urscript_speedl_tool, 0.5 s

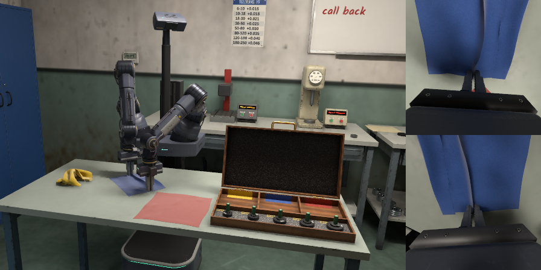R -356 623 1640, 0 100 0, -83 0 -56, 5. L -225 623 1447, 0 100 0, 83 0 55, 5. Base. Camera 636, 1 24 97, 100 -3 0

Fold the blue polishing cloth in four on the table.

speedl(in_tool([-0.001, -0.001, -0.004, 0.00, 0.00, 0.00]), a=5) # right
rq_move(238) # right
speedl(in_tool([0.003, 0.000, -0.004, 0.00, 0.00, 0.00]), a=5) # left
rq_move(254) # left
set_base([0.000, 0.000, 0.000])
